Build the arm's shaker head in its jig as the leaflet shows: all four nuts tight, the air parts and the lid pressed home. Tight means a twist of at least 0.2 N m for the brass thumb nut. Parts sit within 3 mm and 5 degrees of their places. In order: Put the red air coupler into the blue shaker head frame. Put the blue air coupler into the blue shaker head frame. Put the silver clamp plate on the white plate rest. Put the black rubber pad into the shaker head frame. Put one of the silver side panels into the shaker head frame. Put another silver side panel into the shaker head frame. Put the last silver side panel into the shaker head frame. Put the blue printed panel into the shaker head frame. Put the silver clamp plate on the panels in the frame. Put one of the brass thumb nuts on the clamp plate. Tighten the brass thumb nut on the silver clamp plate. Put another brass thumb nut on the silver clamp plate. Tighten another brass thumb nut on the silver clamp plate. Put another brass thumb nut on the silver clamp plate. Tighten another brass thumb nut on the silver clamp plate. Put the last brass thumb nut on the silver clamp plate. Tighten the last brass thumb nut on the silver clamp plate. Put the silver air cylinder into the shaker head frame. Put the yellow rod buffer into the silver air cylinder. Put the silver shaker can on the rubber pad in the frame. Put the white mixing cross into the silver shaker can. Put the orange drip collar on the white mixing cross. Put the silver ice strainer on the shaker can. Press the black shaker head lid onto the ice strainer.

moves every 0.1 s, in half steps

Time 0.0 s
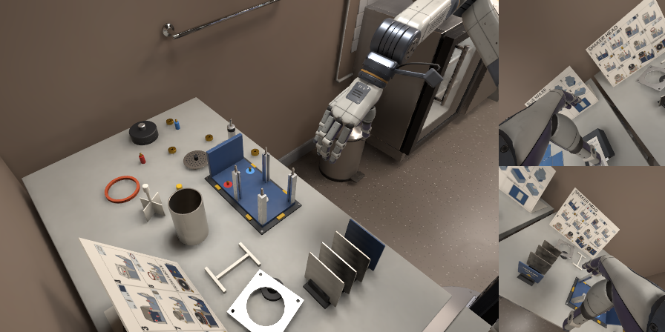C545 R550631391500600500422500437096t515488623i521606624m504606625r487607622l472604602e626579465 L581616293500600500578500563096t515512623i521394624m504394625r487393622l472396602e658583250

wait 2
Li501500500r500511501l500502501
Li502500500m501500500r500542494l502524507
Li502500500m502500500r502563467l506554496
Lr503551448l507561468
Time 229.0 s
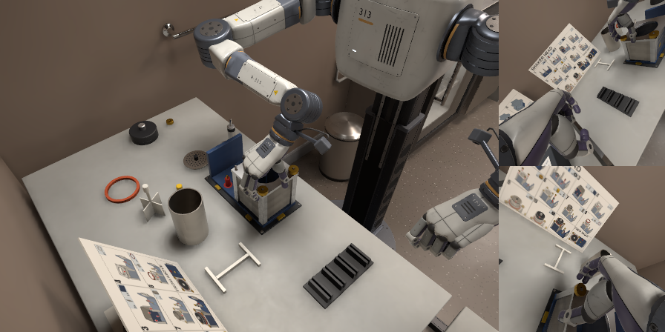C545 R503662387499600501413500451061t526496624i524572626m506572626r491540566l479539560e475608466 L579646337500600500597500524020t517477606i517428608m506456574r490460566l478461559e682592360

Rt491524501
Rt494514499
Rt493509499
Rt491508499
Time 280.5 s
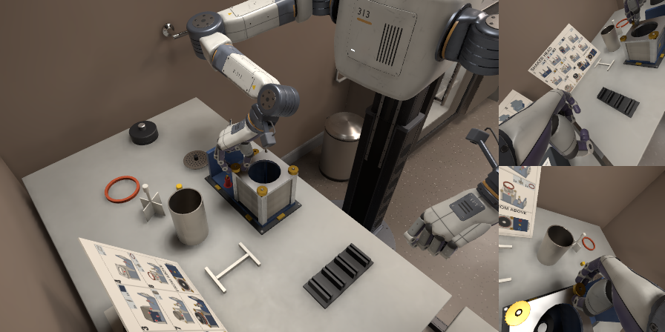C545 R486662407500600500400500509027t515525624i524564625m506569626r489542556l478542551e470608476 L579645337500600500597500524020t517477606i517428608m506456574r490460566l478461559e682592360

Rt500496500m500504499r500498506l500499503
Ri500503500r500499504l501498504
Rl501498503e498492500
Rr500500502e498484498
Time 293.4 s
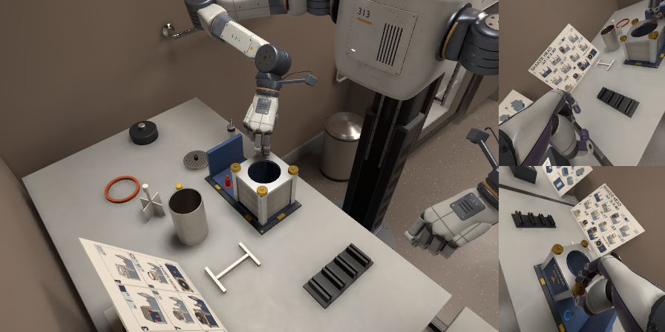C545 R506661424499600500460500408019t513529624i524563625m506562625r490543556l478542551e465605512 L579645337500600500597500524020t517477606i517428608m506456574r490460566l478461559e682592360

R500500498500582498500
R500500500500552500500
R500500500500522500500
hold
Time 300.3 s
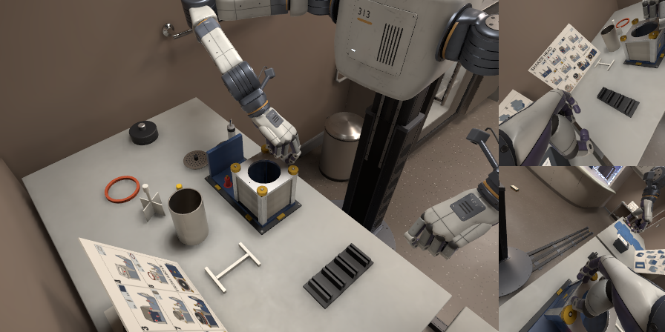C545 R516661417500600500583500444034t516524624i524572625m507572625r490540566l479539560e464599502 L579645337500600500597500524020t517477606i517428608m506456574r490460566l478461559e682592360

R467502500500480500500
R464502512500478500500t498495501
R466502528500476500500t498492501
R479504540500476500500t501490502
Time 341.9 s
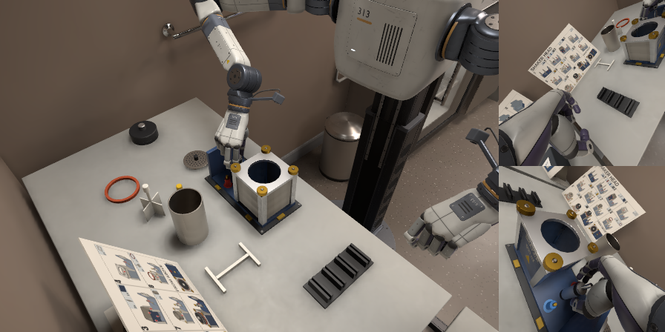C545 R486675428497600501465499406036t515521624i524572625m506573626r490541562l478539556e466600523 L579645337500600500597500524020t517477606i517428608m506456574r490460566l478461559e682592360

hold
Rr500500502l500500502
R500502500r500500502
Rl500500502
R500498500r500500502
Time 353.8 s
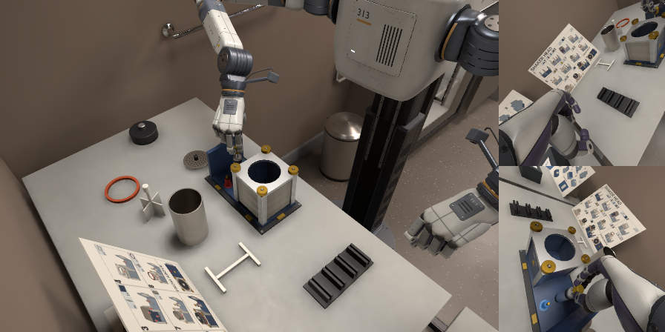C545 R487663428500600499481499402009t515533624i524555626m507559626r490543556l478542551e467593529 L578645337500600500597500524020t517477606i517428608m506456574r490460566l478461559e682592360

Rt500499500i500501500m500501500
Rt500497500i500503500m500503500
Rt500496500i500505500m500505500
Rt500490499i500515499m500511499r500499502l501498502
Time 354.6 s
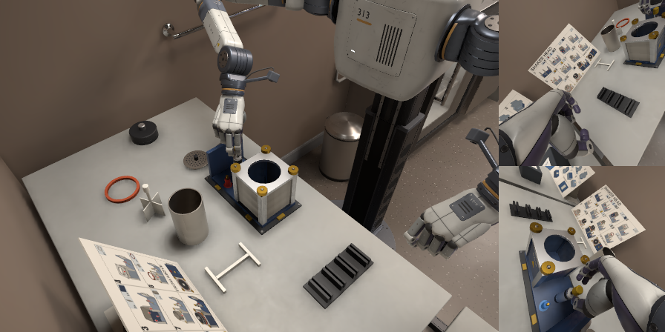C545 R487663428500600499481499402031t515524624i523570625m507570626r490541561l478540555e467592529 L579645337500600500597500524020t517477606i517428608m506456574r490460566l478461559e682592360

Rl501498503
Rr500500502l501499503
R500498500r500500502
R500490500r500500502
R500480500r500500502l500501501
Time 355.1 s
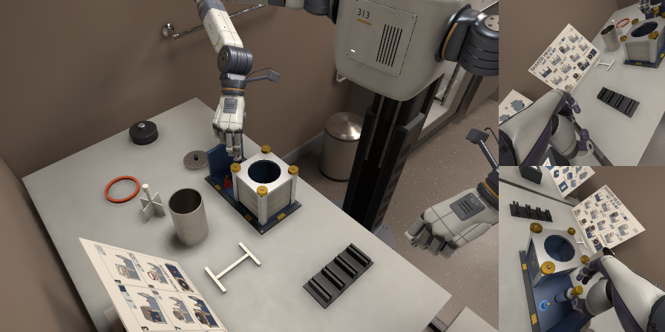C545 R487662428500600499481499402030t515524624i523569625m507570626r490541564l479538559e467592529 L579645337500600500597500524020t517477606i517428608m506456574r490460566l478461559e682592360

R500474500
R500476500r500499501
R500484500
hold
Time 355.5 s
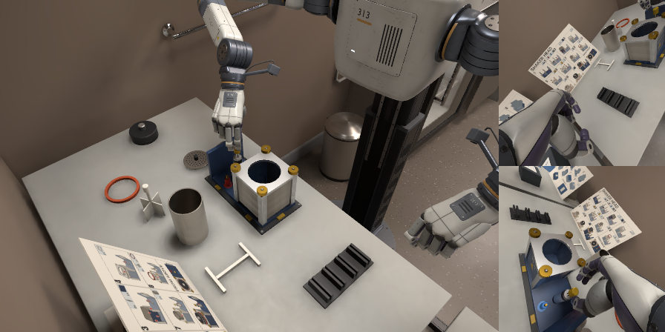C545 R487658428500600498481499402030t515524624i523569625m507570626r490540566l479539559e467590530 L579645337500600500597500524020t517477606i517428608m506456574r490460566l478461559e682592360

hold
hold
R498486498t500488500i500512500m500512500
R496470499t500476500i500524500m500524500
R486448500t500467499i500530500m500533499e504472513
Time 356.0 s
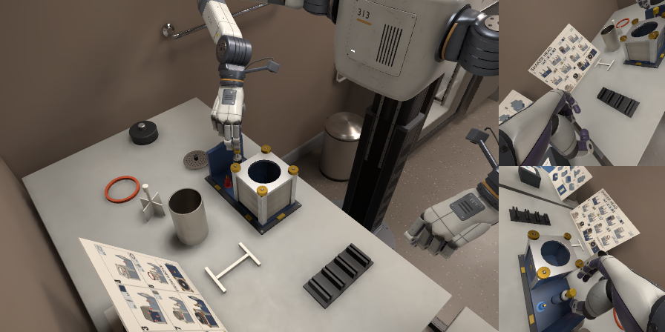C545 R487656427500600498481499402042t515518624i523576626m507576626r490540566l479539559e467589530 L579645337500600500597500524020t517477606i517428608m506456574r490460566l478461559e682592360

R474436502500498500500m500524499e507468519
R454422502e510468523
R436422505500496500500i500505499e512476520
R410432505500496500500
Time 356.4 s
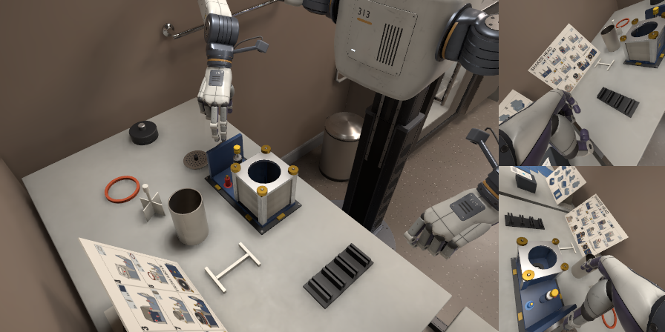C545 R480643428500600498482498402096t515489623i524602625m507605625r490540566l479539559e469583534 L579645337500600500597500524020t517477606i517428608m506456574r490460566l478461559e682592360

R393450506502494500500
R379472503502494500500
R377490495500494500500
R393506478500492502500
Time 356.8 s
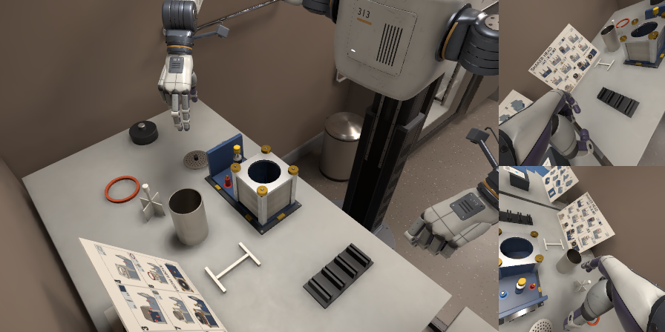C545 R455633429501600499487499401096t515489623i524605625m507605625r490540566l479539559e469583534 L579645337500600500597500524020t517477606i517428608m506456574r490460566l478461559e682592360

R418514457500492502500e482500440
R450516432502492502500e481494422
R479516412502492502500
R514516392500492502500
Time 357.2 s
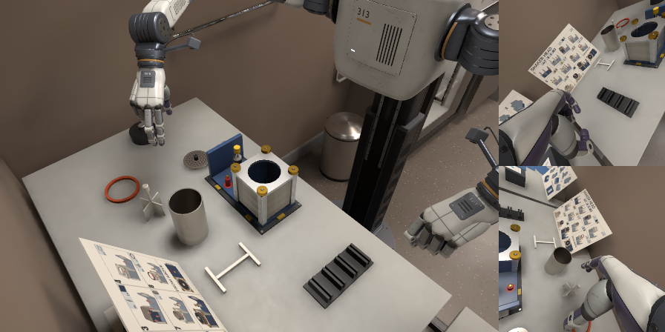C545 R443636416501600500493500400096t515489623i524605625m507605625r490540566l479539559e465583519 L578645337500600500597500524020t517477606i517428608m506456574r490460566l478461559e682592360

R537518384500494502500
R549528384500494502500e498500395
R547540397e503506400
R540554416500496502500e506518418
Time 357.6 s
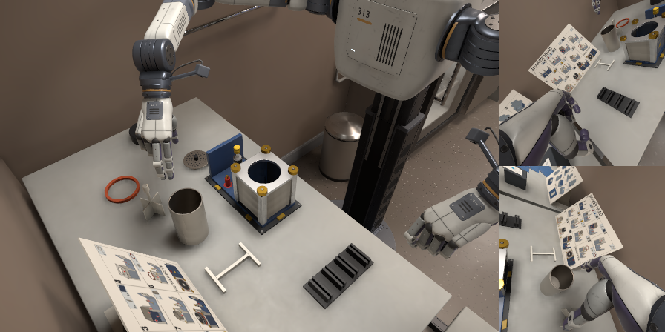C545 R452642394500600501497501400096t515489623i524605625m507605625r490540566l479539559e464584497 L579645337500600500597500524020t517477606i517428608m506456574r490460566l478461559e682592360

R530560436e507526436
R519564458498498500500e506526452
R510562476
R507550491
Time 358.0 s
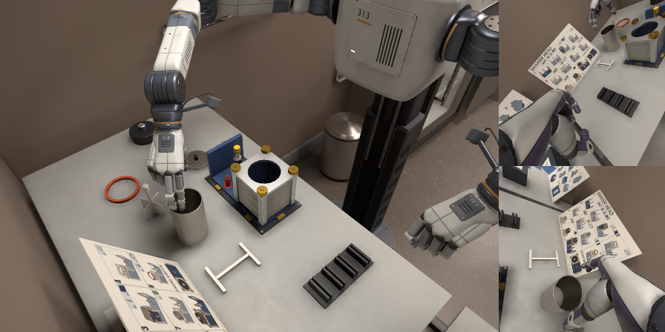C545 R456654384500600501498501400096t515489623i524605625m507605625r490540566l479539559e466589487 L579646337500600500597500524020t517477606i517428608m506456574r490460566l478461559e682593360

R502534498
R500520500
R500510500
hold
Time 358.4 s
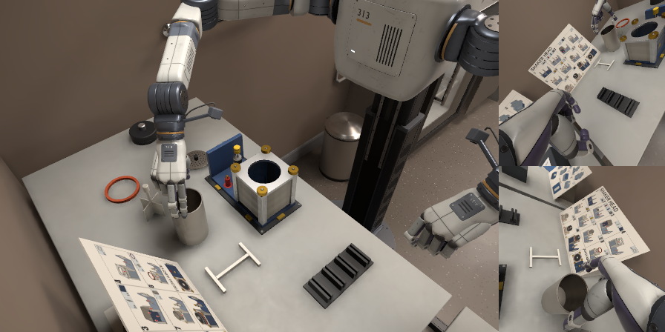C545 R456659383500600500498500400096t515489623i524605625m507605625r490540566l479539559e466592486 L579645337500600500597500524020t517477606i517428608m506456574r490460566l478461559e682593360

hold
hold
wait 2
R498518500
R498536500
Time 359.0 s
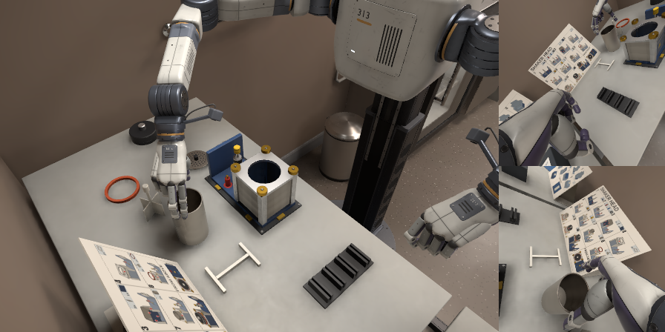C545 R456660383500600500498500400096t515489623i524605625m507605625r490540566l479539559e466592486 L579645337500600500597500524020t517477606i517428608m506456574r490460566l478461559e682593360

R500544502
R498538500
R500524500
hold
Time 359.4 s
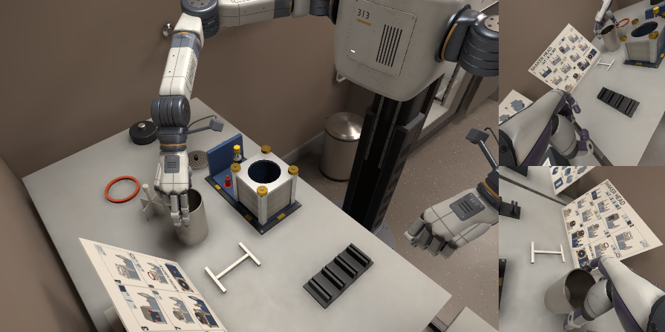C545 R456668383500600500498500400096t515489623i524605625m507605625r490540566l479539559e466596485 L578645337500600500597500524020t517477606i517428608m506456574r490460566l478461559e682593360

hold
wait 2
Rt500508501i500495501m500494500
hold
Rt500507500i500495500m500494500
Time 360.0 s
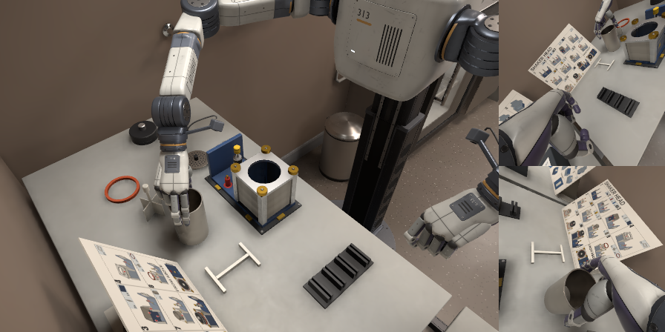C545 R456668383500600500498500400093t515493624i524602626m507602625r490540566l479539559e466596485 L579645337500600500597500524020t517477606i517428608m506456574r490460566l478461559e682593360

Rt500505500i500496500m500494500
Rt500505500i500496500m500494500
Rt500506500i500495500m500495500
Rt500501500i500496500m500495500
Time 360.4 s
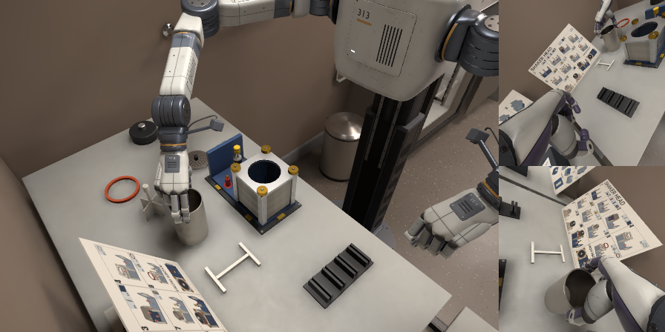C545 R456668383500600500498500400080t515499624i523594625m507594625r490540566l479539559e466596485 L579645337500600500597500524020t517477606i517428608m506456574r490460566l478461559e682593360

Ri500496500m500499500
Rt500507501i500499500m500498500
Rt500515501i500497501m500495500r500501498l500500498
Rt501522500i500494501m500491500r500500497
Ri500492501l501500497
R500494500i499491501m500490500r500500497
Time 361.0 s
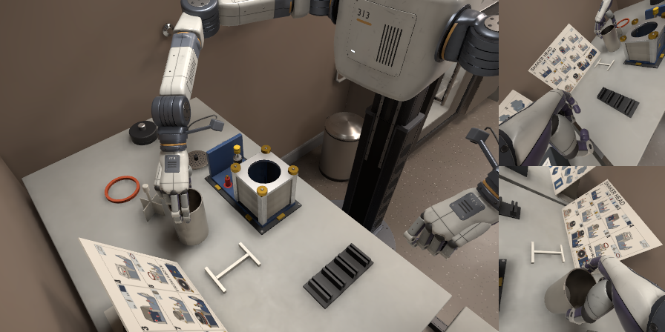C545 R456668384500600500498500400077t515502624i524594626m507595625r490540563l479539557e466596485 L579645337500600500597500524020t517477606i517428608m506456574r490460566l478461559e682593360

R500482500r500500497l501501498
R500470498r500500497l500500498
R500464500t500518500r500500497l500500498
R500470500
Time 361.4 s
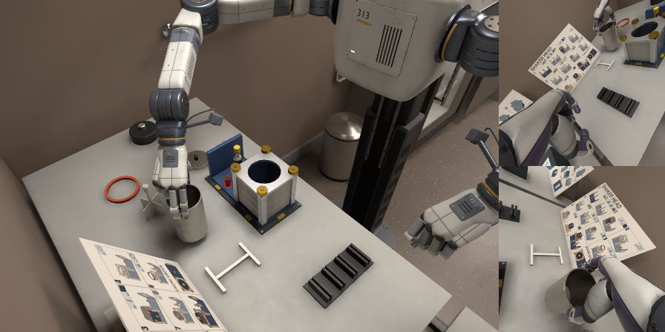C545 R456663384500600500498500400077t515502624i524594626m507595625r491540560l479540554e466594486 L579645337500600500597500524020t517477606i517428608m506456574r490460566l478461559e682593360

Rr500501497l500501498e498488500
hold
R500498500
Rr499501499l500501498
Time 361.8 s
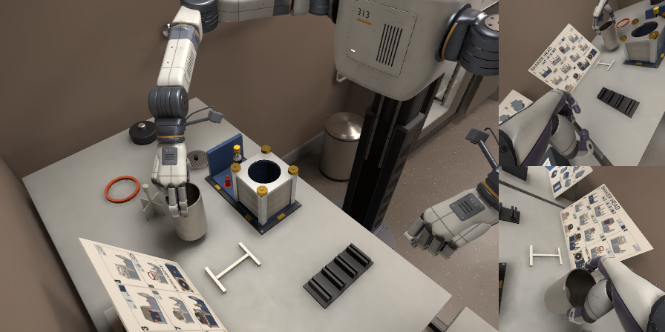C545 R456662383500600500498500400077t515502624i524594626m507595625r491541557l479541552e466593486 L578645337500600500597500524020t517477606i517428608m506456574r490460566l478461559e682592360

hold
hold
Rr500501499
R500496500
R500482500
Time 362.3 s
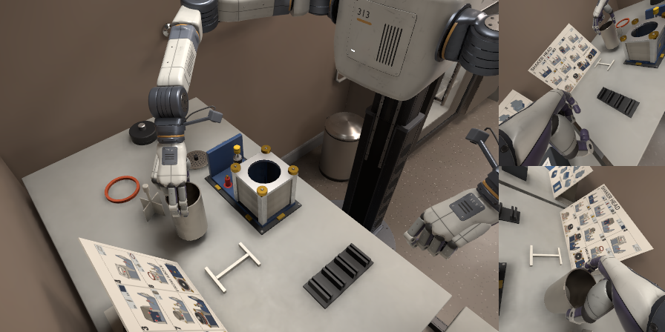C545 R456662384500600500498500400077t515502624i524594626m507595625r490542556l478541551e466593486 L578645337500600500597500524020t517477606i517428608m506456574r490460566l478461559e682592360

R502464500
R504440501500498500500
R511422504500496500500e500458510
R522402510500494500500
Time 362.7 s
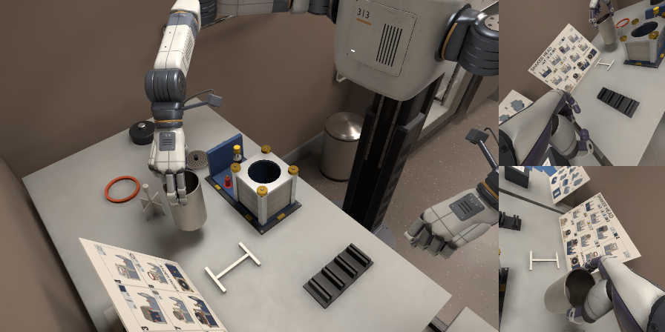C545 R457649384500600500500500400077t515502624i524594626m507595625r490542556l478541551e465588488 L578645337500600500597500524020t517477606i517428608m506456574r490460566l478461559e682592360

R535392516500490500500
R555394525500484500500
R573406534500476500500e501458538
R593428545500470500500e501464540
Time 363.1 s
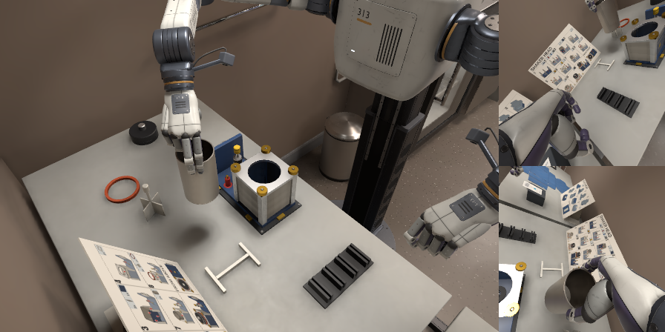C545 R469629389499600500513500401077t515502624i524594626m507595625r490542556l478541551e465579494 L578645337500600500597500524020t517477606i517428608m506456574r490460566l478461559e682592360

R608448550502466500500e501474540
R619470555502464500500e500484536
R619486555502464498500e499494531
R604498549500468498500e498502525
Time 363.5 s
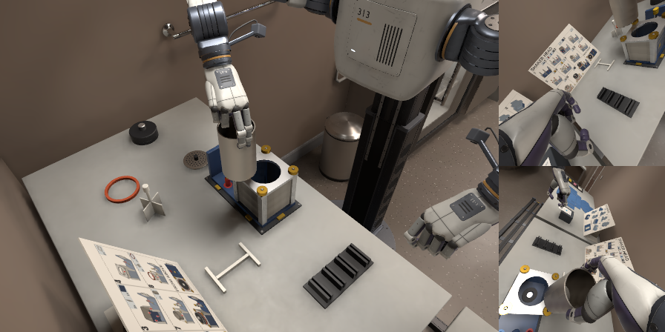C545 R489624399499600500533500406077t515502624i524594626m507595625r490542556l478541551e466575502 L579645337500600500597500524020t517477606i517428608m506456574r490460566l478461559e682592360

R588506542502472498500e498504514
R564510530502478498500e499504504
R546514520502484498500e498504502
R524512510
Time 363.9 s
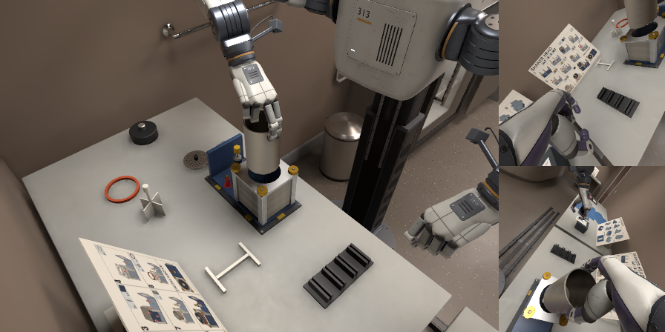C545 R504626406499600500549500413077t515502624i524594626m507595625r490542556l478541551e465575503 L579645337500600500597500524020t517477606i517428608m506456574r490460566l478461559e682592360

R509510505500498500500
R500506500
R500504500
hold
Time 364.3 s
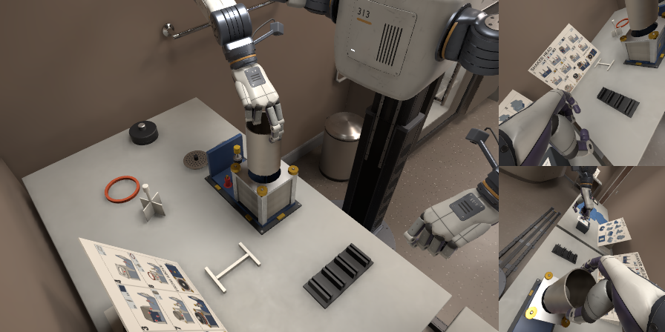C545 R504628406499600500549500413077t515502624i524594626m507595625r490542556l478541551e465576504 L578645337500600500597500524020t517477606i517428608m506456574r490460566l478461559e682592360

hold
hold
hold
hold
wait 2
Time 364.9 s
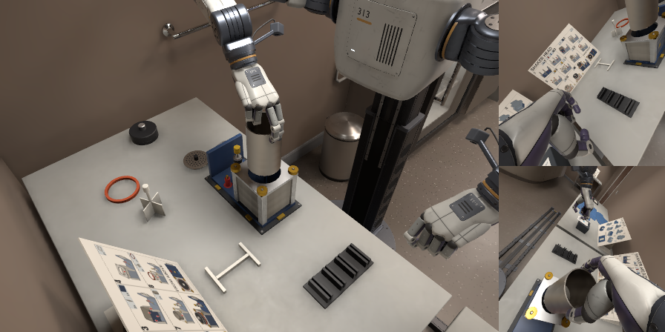C545 R504628406499600500549500413077t515502624i524594626m507595625r490542556l478541551e465576504 L579645337500600500597500524020t517477606i517428608m506456574r490460566l478461559e682592360

R500512500
R500524502498500498500
R500530502
R500526502
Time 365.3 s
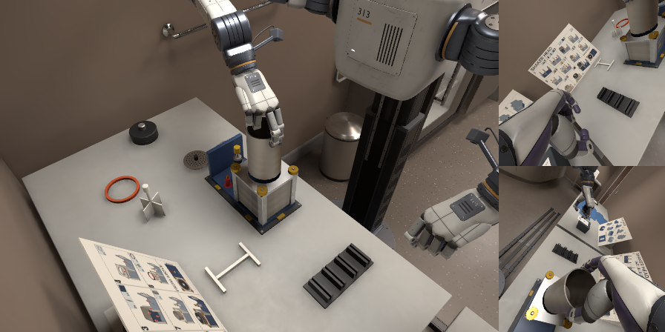C545 R504632406500600499549499413077t515502624i524594626m507595625r490542556l478541551e465578504 L579645337500600500597500524020t517477606i517428608m506456574r490460566l478461559e682592360

R500528500
R500534500
R500550502
R500566500e497524494
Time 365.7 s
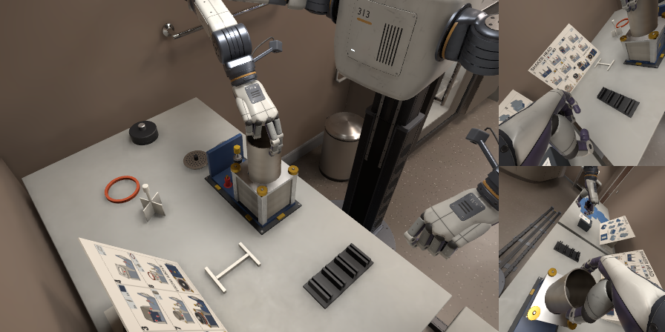C545 R504639406500600499549499413077t515502624i524594626m507595625r490542556l478541551e464582503 L579645337500600500597500524020t517477606i517428608m506456574r490460566l478461559e682592360

R500576502e498526490
R500574500e498526490
R502566500
R502554500
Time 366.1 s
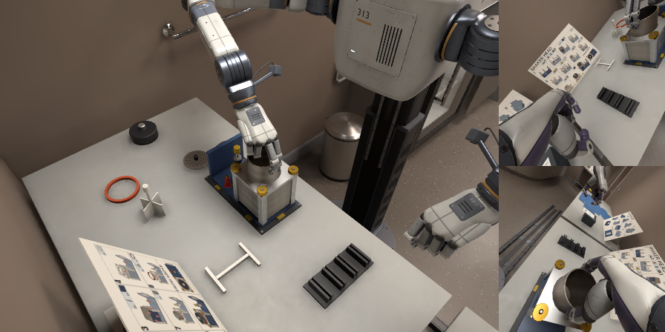C545 R504655406500600499549499413077t515502624i524594626m507595625r490542556l478541551e464588501 L578645337500600500597500524020t517477606i517428608m506456574r490460566l478461559e682592360

R500536500
R500522502
R500508500
R500502500
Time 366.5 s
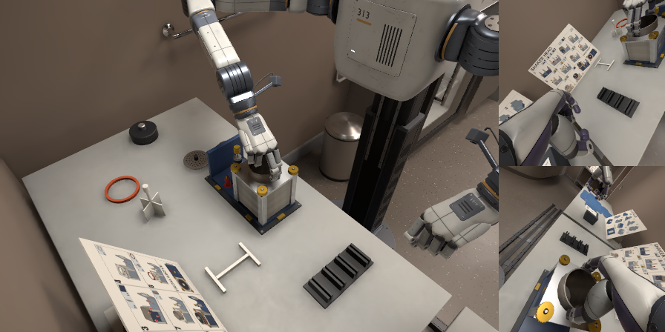C545 R504660406500600499549499413077t515502624i524594626m507595625r490542556l478541551e464591501 L578645337500600500597500524020t517477606i517428608m506456574r490460566l478461559e682592360

hold
hold
hold
R500500500t500509501i500496501m500495500
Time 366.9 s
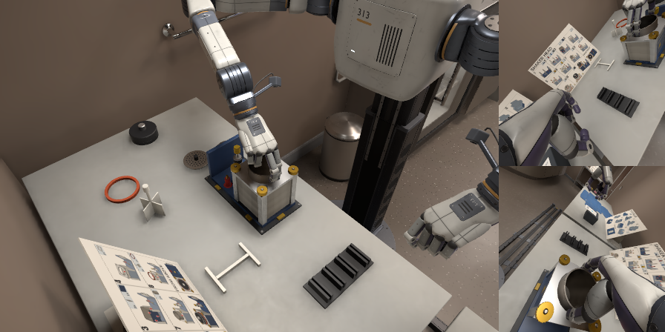C545 R504660406500600499549499413077t515502624i524594626m507595625r490542556l478541551e464591501 L579645337500600500597500524020t517477606i517428608m506456574r490460566l478461559e682592360

Rt499500500i500499500m500499500
Rt500498500i500502500m500502500
Rt500496500i500504500m500504500
R500498502t500492500i500508500m500508500r500499502l500499501
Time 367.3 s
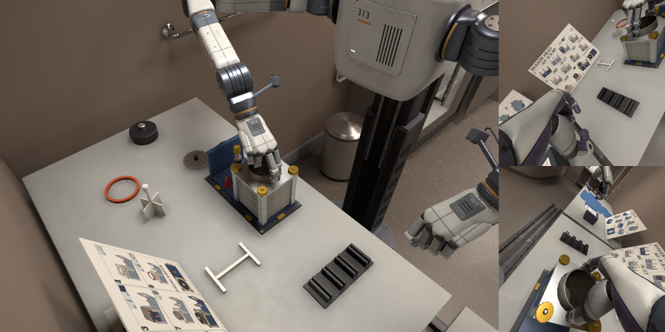C545 R504660406500600499549499413081t515500624i524596626m507596625r490542556l478541551e464591501 L579645337500600500597500524020t517477606i517428608m506456574r490460566l478461559e682592360

Rr500497503l501497503
Ri500502500m500502500r500499506l500498505
Rr500499504
R500492500r500500503l500500502
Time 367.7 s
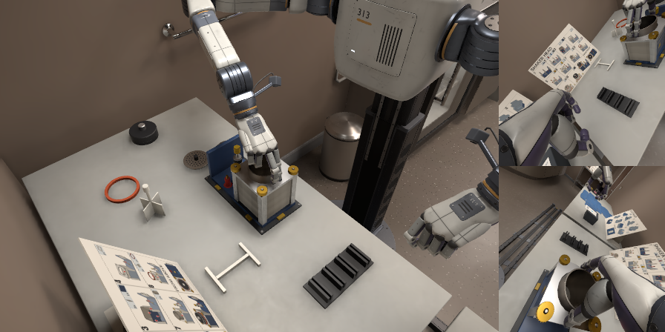C545 R504660406500600499549499413095t515492624i524602626m507602625r490540561l478539555e464591501 L579645337500600500597500524020t517477606i517428608m506456574r490460566l478461559e682592360

R500480500r500500502l501500502
R500468500r500500502
R500466500r500500502
R500472500r500500502l500500502
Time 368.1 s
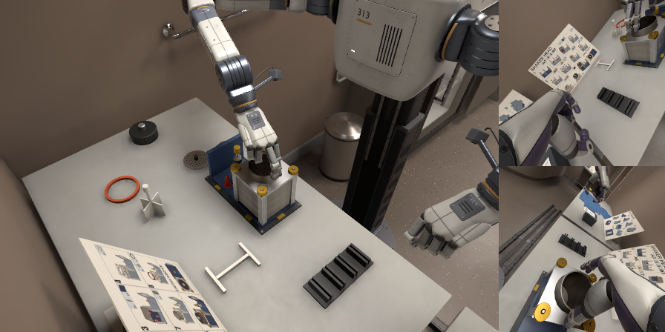C545 R504655406500600499549499413095t515492624i524601626m507601626r490540564l479539557e464589502 L579645337500600500597500524020t517477606i517428608m506456574r490460566l478461559e682592360

Rr500500502
Rr500500502l500500502
hold
hold
Rm500499500
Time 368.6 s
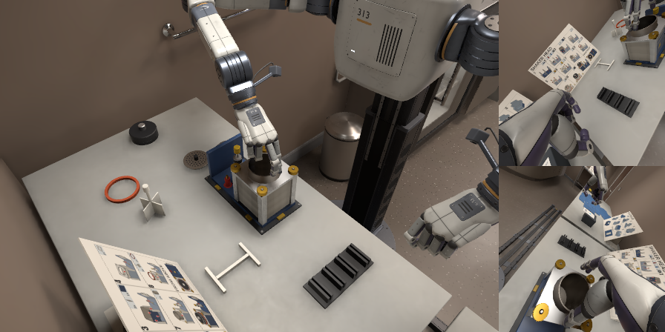C545 R504653406500600499549499413094t515492624i524601626m507601626r490540566l479539560e464588502 L579645337500600500597500524020t517477606i517428608m506456574r490460566l478461559e682592360

Rt500499500i497501499m499486499
Rt500498500i494503499m498457484
Rt501497499i493504498m499447461
Rt500497499i494504499m501462454
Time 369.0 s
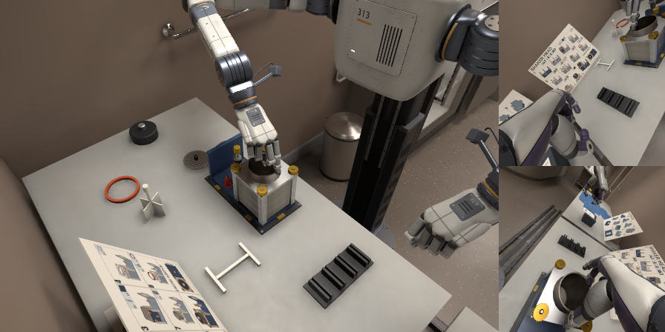C545 R504653406500600499549499413073t515490624i517604624m505551599r490540566l479539560e464588502 L579645337500600500597500524020t517477606i517428608m506456574r490460566l478461559e682592360

Rt500497499m501485466
hold
Rm500499495
hold
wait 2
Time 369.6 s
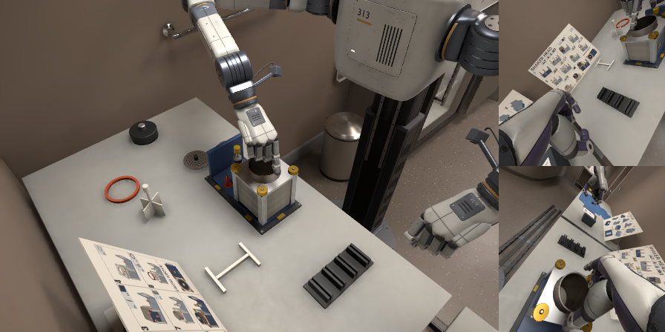C545 R504653406500600499549499413072t515488623i515604624m506544574r490540566l479539560e464588502 L579645337500600500597500524020t517477606i517428608m506456574r490460566l478461559e682592360

R492490499500504500500t500514501i500492501
R481480497500508500500t500517501i500488501
R461474497500518500500t500515501i500488501
R440478496500528500500t500513500e501478520
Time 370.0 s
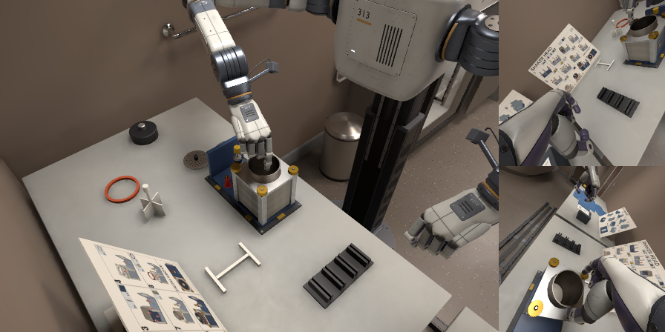C545 R501650406500600499544499410050t515503624i515592626m506544574r490540566l479539560e464587504 L579645337500600500597500524020t517477606i517428608m506456574r490460566l478461559e682592360

R414482495500538500500t500514500i500492499
R395488494498546500500t500513500i500491499
R377500493498556500500t500511500i500490499
R367512492498560500500t500508500i500488500
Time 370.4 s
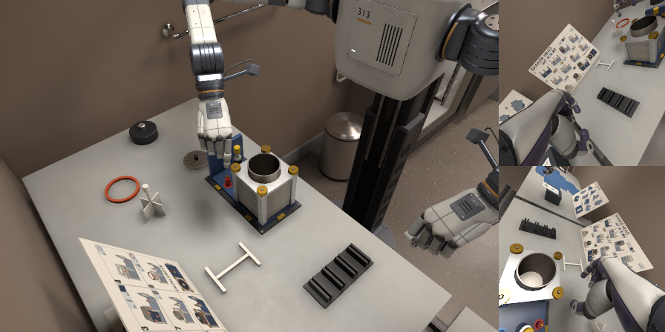C545 R477648404500600498508498400028t515519624i515580625m506544574r490540566l479539560e464584509 L579645337500600500597500524020t517477606i517428608m506456574r490460566l478461559e682592360

R363518493500562500500t500501500i500489500e500498502
R361520492498562500500t500501500i500495500
R360520490498564502500t500502500i500496500
R364522491498562502500i500497500r500500499
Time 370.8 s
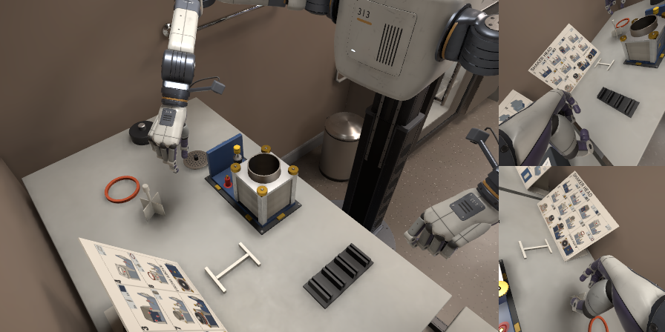C545 R449652403500600498465498406021t515522624i515572625m506544574r490540566l479539560e464585508 L579645337500600500597500524020t517477606i517428608m506456574r490460566l478461559e682592360

R379528492498556502500r499500500
R397534493498548502500t500506499i500494499m500500499r500500499l500500499e499512462
R422540493500536502500t500499500i499500500m501500500r500500501l501500500
R442538494500526502500t500499500i500501500
